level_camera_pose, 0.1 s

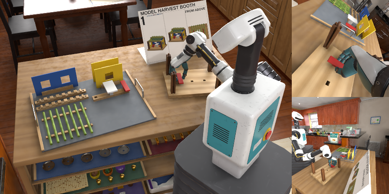R 155 1027 1391, 8 99 -6, -99 7 -15, 20, tips 15 27 124, 21 62 126, 4 62 125, -12 60 122, -28 58 109. Base. Camera 1076, -1 64 77, 100 2 0
R539757598508599494401507485020t500500500i500500500m500500500r500500500l500500500 B500500500

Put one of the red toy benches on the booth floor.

R539757598508599494401507485026t500496500i500504500m500504500r500504500l500504500
